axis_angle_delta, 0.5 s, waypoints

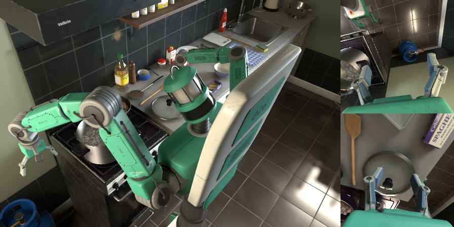R 527 -503 134, 0 -1 -100, -99 -16 0, 66. L 467 474 295, 0 0 -100, 0 100 0, 116. Base. Camera -354 695 1215, 46 -59 -67, -76 -65 4

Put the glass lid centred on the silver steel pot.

right position: 0.0 9.3 -2.9; rotation: 0.06 -0.02 -1.00 6.3
left position: 0.0 0.0 0.0; rotation: -0.99 -0.16 -0.03 0.1
base: 0.0 0.0 0.0
